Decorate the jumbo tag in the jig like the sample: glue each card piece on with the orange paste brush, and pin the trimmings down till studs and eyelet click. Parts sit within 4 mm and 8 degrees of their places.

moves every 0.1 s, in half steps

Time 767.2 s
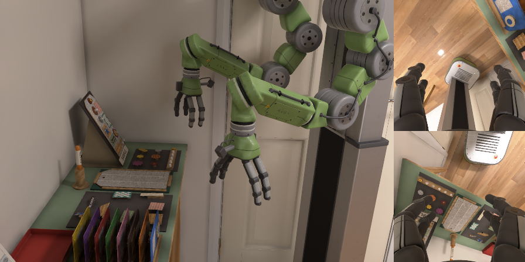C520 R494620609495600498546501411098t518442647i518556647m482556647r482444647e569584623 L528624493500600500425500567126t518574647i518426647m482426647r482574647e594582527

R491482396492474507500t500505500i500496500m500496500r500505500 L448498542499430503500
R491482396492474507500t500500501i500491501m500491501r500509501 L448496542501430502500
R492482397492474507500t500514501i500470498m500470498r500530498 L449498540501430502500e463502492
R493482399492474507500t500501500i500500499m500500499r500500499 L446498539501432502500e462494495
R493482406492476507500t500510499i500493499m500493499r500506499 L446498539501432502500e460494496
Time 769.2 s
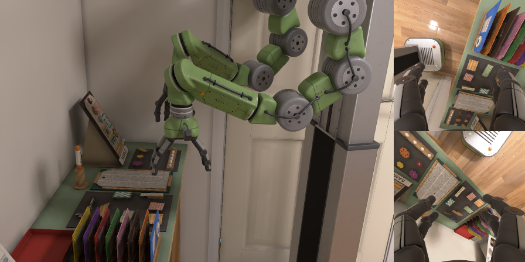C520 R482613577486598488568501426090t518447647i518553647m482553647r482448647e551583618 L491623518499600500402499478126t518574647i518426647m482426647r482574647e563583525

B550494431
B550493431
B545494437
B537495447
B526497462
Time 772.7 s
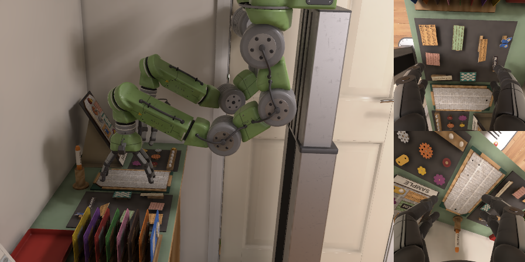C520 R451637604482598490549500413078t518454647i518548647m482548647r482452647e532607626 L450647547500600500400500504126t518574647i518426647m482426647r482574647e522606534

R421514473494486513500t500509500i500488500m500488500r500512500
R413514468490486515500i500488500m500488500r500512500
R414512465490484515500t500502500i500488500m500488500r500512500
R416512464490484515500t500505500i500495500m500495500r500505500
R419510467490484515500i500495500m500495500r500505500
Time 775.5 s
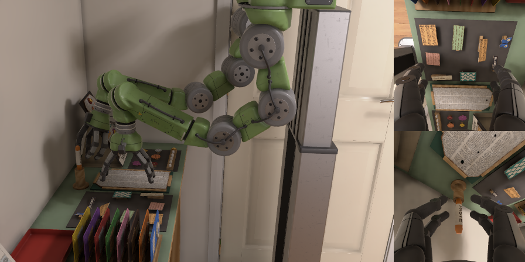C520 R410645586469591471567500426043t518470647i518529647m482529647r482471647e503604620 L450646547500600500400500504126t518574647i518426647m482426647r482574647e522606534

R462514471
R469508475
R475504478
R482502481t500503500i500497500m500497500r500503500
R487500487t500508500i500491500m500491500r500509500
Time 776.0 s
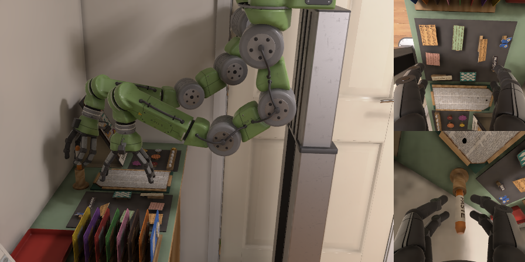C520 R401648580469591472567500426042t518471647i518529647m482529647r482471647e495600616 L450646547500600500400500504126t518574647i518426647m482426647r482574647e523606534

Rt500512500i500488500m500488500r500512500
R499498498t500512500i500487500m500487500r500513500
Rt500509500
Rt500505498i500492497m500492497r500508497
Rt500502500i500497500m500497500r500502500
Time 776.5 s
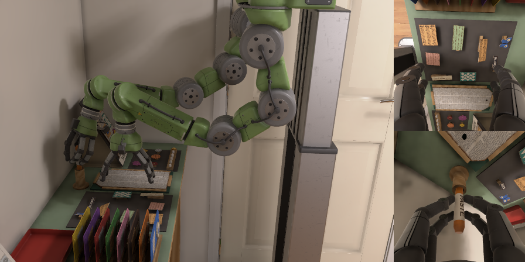C520 R400648579469591472567500426013t518485646i518514646m482513646r482487646e495599616 L450646547500600500400500504126t518574647i518426647m482426647r482574647e522606534

Rt500503499i500495499m500496499r500504499
Rt500510497i500487496m500489496r500511496
Rt500515493i500479490m500481491r500520491
Rt500516493i500477489m500482491r500518491
Rt500516492i500476488m500484492r500515492
Rt500516493
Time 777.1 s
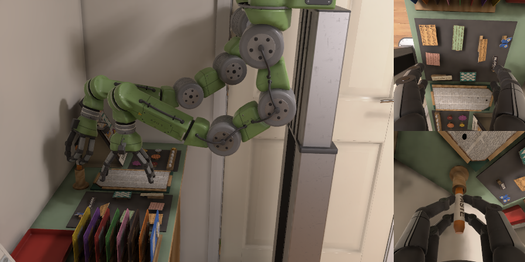C520 R400648579469591472567500426010t518487646i518513646m482505643r482495643e495599616 L450646547500600500400500504126t518574647i518426647m482426647r482574647e522606534

Ri500477489
hold
R503494501 L502502496t500497500i500503500m500503500r500497500
R503476501 L502516480491502501500t500492500i500509500m500509500r500491500
R502454499 L502532461482504501500t500488500i500512500m500512500r500488500
R501440497 L502550441475506501500t500489500i500511500m500511500r500489500
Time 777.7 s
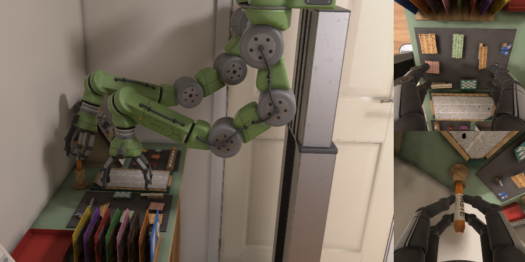C520 R400642579469591471567500426010t518487646i518513646m482505643r482495643e494598616 L450651541500600492400500506111t518564647i518437647m482437647r482563647e523607534

R503438498 L502562429469506502500t500492500i500511500m500511500r500489500
R516446500 L502562429470508504500t500495500i500511500m500511500r500489500
R532458499 L504554440473506505500t500495500i500511500m500511500r500489500
R564480502 L505544457480504502500t500494500i500511500m500511500r500489500
R592500501 L505536474488502503500t500493500i500511495m500511495r500489495
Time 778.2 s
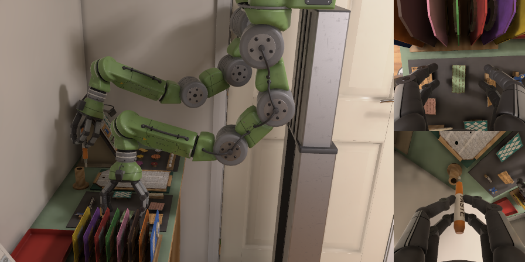C520 R409632579468590472567500426010t518487646i518513646m482505643r482495643e498598616 L450665525498596471401501511084t518553647i518453647m482453647r482547647e527612533

R612516501 L503520489t500492500i500511491m500511491r500489491
R617522500 L503506498497502502500t500491499i500512485m500512485r500488485
R617528500 Lt500491495i500511488m500511488r500489488
R614528500e593540524 Lt500491492i500511493m500511493r500489493
R611530499e593534526 Lt500491489i500504498m500504498r500496498
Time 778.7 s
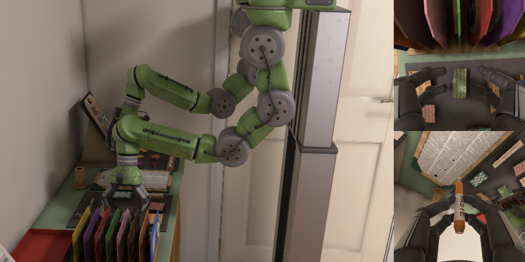C520 R438638578468590472567500426010t518487646i518513646m482505643r482495643e523609620 L450667524497595469401500512051t518539641i518472631m482472631r482528631e528614533

R608532501e592528529 Lt500488488i500504499m500504499r500496499
R600528503e586518530 Lt500490492i500503500m500503500r500497500
R586526504e574514530 Lt500492496i500503500m500503500r500497500
R563526504e554510524 Lt500499502i500501500m500501500r500499500
R539526502 Lt500504502i500505498m500505498r500495498
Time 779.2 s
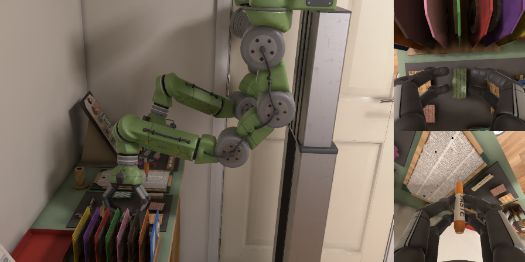C520 R458644579468590472567500426010t518487646i518513646m482505643r482495643e543614627 L450667525496595469401500512036t518527632i518475631m482475631r482525631e528614533

R517516501t500511496i500483493m500492497r500509497 Lt500498499i500501500m500501500r500499500
R507508500t500507498i500489496m500497499r500503499
Li500498501m500498501r500502501
hold
Ri500490496m500497499r500503499
Rt500507497m500498499
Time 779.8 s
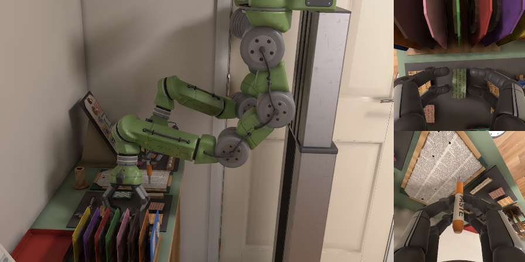C520 R460647579469591472567500426011t518486647i518513647m482506644r482494644e546615628 L450667524497595469401500512033t518525631i518476631m482476631r482524631e528614533

Ri500491497r500502499
Rm500498499
Rt500506497 L502500499
R503504501 L501506497
R503510501 L501512497
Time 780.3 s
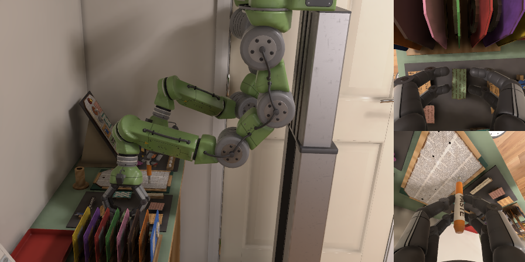C520 R460647579469591471567500426012t518486646i518514647m482507644r482493644e546615628 L450668524497595469401500512033t518525631i518476631m482476631r482524631e528614533

R503510501t500507498i500490496m500497499r500503499 L501516497
Rt500508497i500489495m500496498r500504498 L501516497t500497500i500503500m500503500r500497500
Rt500509497i500487495m500494498r500506498 L502512499t500495500i500505500m500505500r500495500
R500500500t500510496i500485494m500492497r500508497 L501504502i500505500m500505500r500495500
R500494500t500512495i500483493m500490495r500510495 Lt500497500i500505500m500505500r500495500
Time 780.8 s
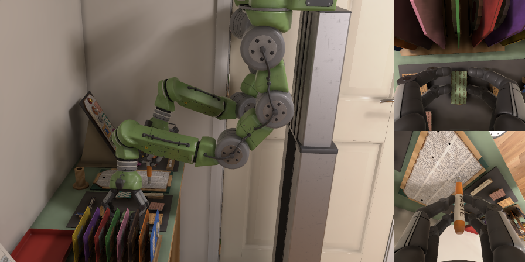C520 R460648579469591472567500426011t518487646i518513647m482506644r482494644e546615629 L450671524497595469401500512025t518521630i518479631m482479631r482521631e528615533

R502488503t500513494i500481492m500489494r500511494 Lt500498500i500504500m500501500r500499500
R503488517t500508497i500489496m500496498r500504498 Lt500498500m500500499r500500499
R504494530t500507497i500490496m500498499r500502499 Lt500502500i500501500m500502499r500498499
R505498539m500497499r500503499 Lt500500499i500503498m500505498r500495498
R504502537 Li500503498m500506498r500494498
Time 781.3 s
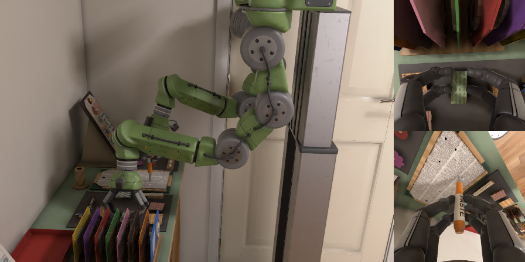C520 R460647583469591471567500426011t518487646i518514647m482506644r482494644e548615629 L450671524497595469401500512021t518520631i518483631m482479631r482521631e528615533

R503506524
R502510508
R501508502 Li500501500
hold
hold
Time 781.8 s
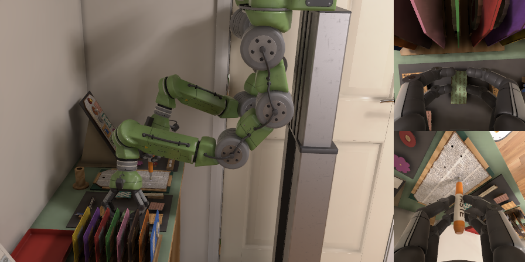C520 R460648588469591471567500426011t518487646i518513647m482506644r482493644e549615630 L450671524496595469401500512017t518519630i518486629m482479631r482521631e528615533

hold
R503492501
R502484503
R496480521
R492482537
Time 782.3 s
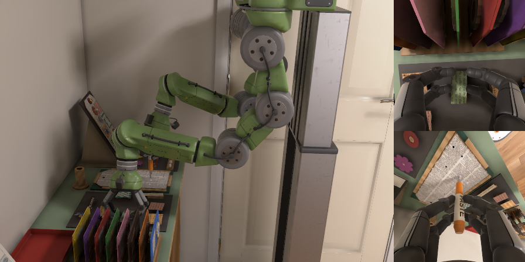C520 R460646589469591472567500426011t518487646i518513647m482506644r482493644e549615630 L450671524497595469401500512017t518519630i518486629m482479631r482521631e528615533

R493488532
hold
hold
hold
hold
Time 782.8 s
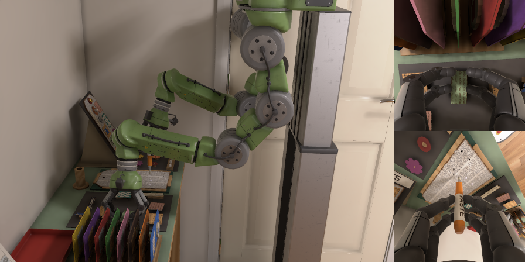C520 R459645593469591471567500426011t518487646i518513647m482506644r482493644e549614630 L450671524496595469401500512017t518519630i518486629m482479631r482521631e528615533

R508492516 L502490499
R513484537 L503480501
R520484560 L502474503
R523490577 L504476511
R529494588t500509497i500488496m500495498r500505498 L508486530500498500500
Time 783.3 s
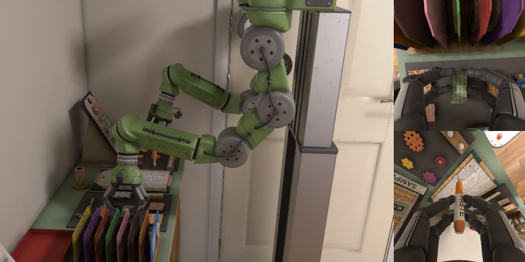C520 R463642606469590471567500426011t518487646i518513647m482506644r482493644e554613630 L450666525496595469401500512017t518519630i518486629m482479631r482521631e528614533

R529494588t500510496i500485494m500492496r500508496 L511494549
R526496578t500512495i500483493m500490495r500510495 L515500575500498500500
R519498568t500513495i500481492m500489495r500511495 L520500593500496500500
R502498499500500500500t500514494i500480491m500488494r500512494 L502498499500500500500
hold
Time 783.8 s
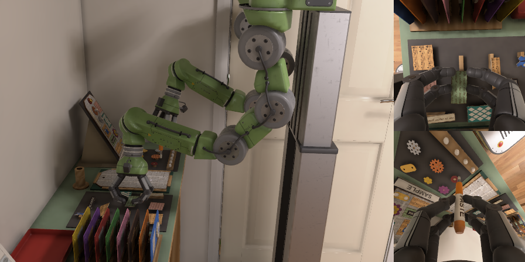C520 R467641618469590470567499426010t518487646i518513647m482506644r482494644e558612628 L452666535497595468401500510017t518519630i518486629m482479631r482521631e528614535

hold
L502500499
R503500501
Rt500513494i500481491
Rt500508497i500487495m500495498r500505498
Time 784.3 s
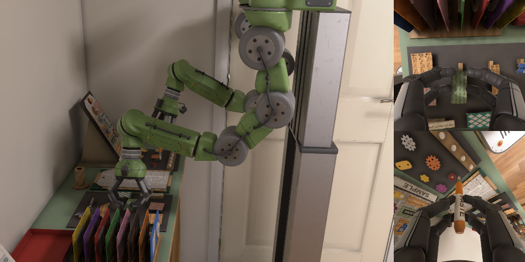C520 R467641617469590471567499426010t518487646i518513647m482506644r482494644e558612628 L452666534497595469401500511017t518519630i518486629m482479631r482521631e528614534

Rt500506497i500490496m500498499r500502499
hold
R498498504i500491496r500502499 L502496499
R486498520t500508497i500490496m500496498r500504498 L502486499
R477498535500498500500i500489496 L501478502
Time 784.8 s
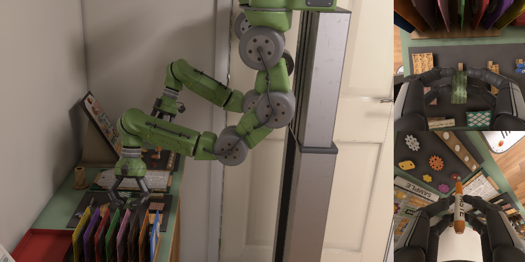C520 R464641620469590471567499426011t518487646i518513647m482506644r482493644e556612628 L452665534497595469401500511017t518519630i518486629m482479631r482521631e528614534

R473498544 L501476506
R474500546 L506482518
R479500538 L511494538500498500500
R486500527 L517502560
R493498516 L521508583500496500500
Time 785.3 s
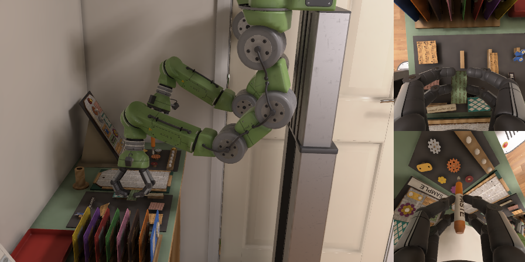C520 R459642629469590470568499426011t518487646i518514647m482506644r482494644e548612629 L454663543497595469400500510017t518519630i518486629m482479631r482521631e528613536

R499498505503500501500 L523510598
R502498499 L526512606500496500500
L528512605502496499500
L526510599
L524510591503496501500
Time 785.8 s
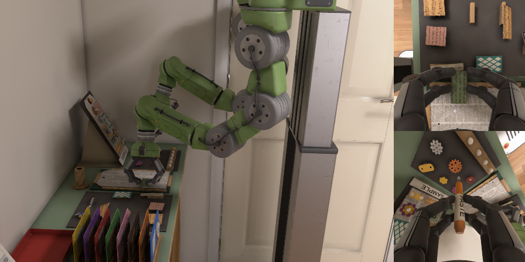C520 R459642629469591471568500427011t518487646i518514647m482506644r482494644e548612629 L460666569498595468400500507017t518519630i518486629m482479631r482521631e524612544

L519510575
L515510556
L509516534502498499500
L506520518
L503514505
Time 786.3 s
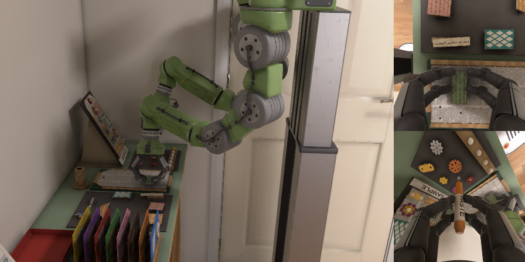C520 R459642629469591471568500426011t518487646i518514647m482506644r482494644e548612629 L463670580499595468400500504017t518519630i518486629m482479631r482521631e522612550

hold
hold
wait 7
R501498497
hold
hold
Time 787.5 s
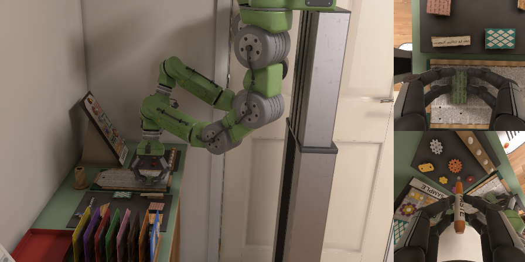C520 R458642629469591471568500426011t518487646i518514647m482506644r482494644e548612629 L463670580498595469400500505017t518519630i518486629m482479631r482521631e522613549

L502502499491500501500
L502504499482500501500
L500504500485500502500t500502500i500497500m500503498r500497498
L500502500t500505501i500491501m500498499r500502499
Lt500508501i500488502m500494500r500506500
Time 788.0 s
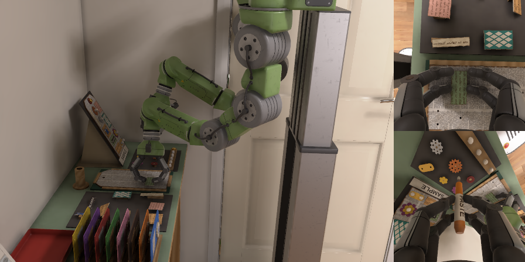C520 R458642629469591471568500426011t518487646i518514647m482506644r482494644e548612629 L462671580498592460400499504025t518522630i518481629m482479630r482521630e520611552

L501500497i500490501r500507500
Lr500505500
Li500497500m500497500r500502500
hold
Lm500498500
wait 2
L502486499
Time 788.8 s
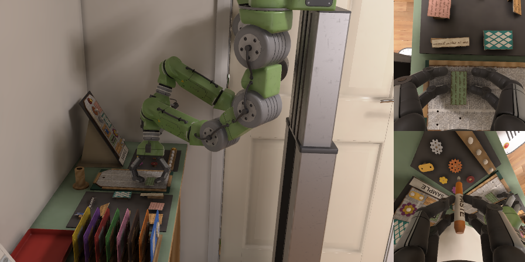C520 R458642629469591471568500426011t518487646i518514647m482506644r482494644e548612629 L462671580498592461400499505038t518527631i518473630m482473630r482527630e520612552

R500498496 L502474496t500502500i500497500m500496501r500503500
R485500479 L505472485t500504500i500495500m500495500r500505500
R468502458 L508480470502502499500m500496500r500504500
R448502436 L512490446503504498500
R436502420t500509496i499486494m500494497r500506497 L518494424504504500500
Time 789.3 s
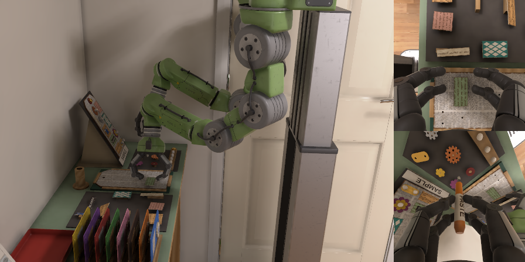C520 R454642624469591471568500426011t518487646i518514647m482506644r482494644e543613630 L463666576497592462400500506046t518531631i518469630m482468631r482531631e523611548

R430504414t500511496i499484493m500491496r500509496 L523498410504504500500
R430504418t500512495i499482492m500489495r500511495 L523498402504504500500
R436504428t500514494i499480491m500487494r500513494 L523498402504506500500
R446504441t500515493i499478489m500486493r500514493 L522498408504506500500
R463510457t500516493i499477489m500485492r500515492 L520500420503504498500m500501500
